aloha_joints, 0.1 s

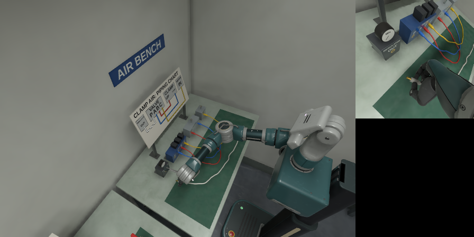R joints 76 -5 -90 77 -119 101 -22, 506 180 51, 6 36 -93, 29 -90 -33, 0, tips 17 36 105, 19 56 107, 7 45 63, -10 42 56, -22 42 51. Torso joints 680. Base. Camera 225 516 1081, 41 -54 -74, -84 -55 -7
[1.331, -0.093, -1.574, 1.347, -2.074, 1.765, -0.379, 0.00, 0.017, 0.036, 0.105, 0.019, 0.056, 0.107, 0.007, 0.045, 0.063, -0.010, 0.042, 0.056, -0.022, 0.042, 0.051, 0.680, 0.000, 0.000, 0.000]

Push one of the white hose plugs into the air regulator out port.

[1.350, -0.093, -1.569, 1.210, -1.984, 1.731, -0.305, 0.00, 0.020, 0.052, 0.095, 0.023, 0.039, 0.095, 0.007, 0.045, 0.062, -0.010, 0.041, 0.056, -0.021, 0.041, 0.051, 0.678, 0.000, 0.000, 0.000]
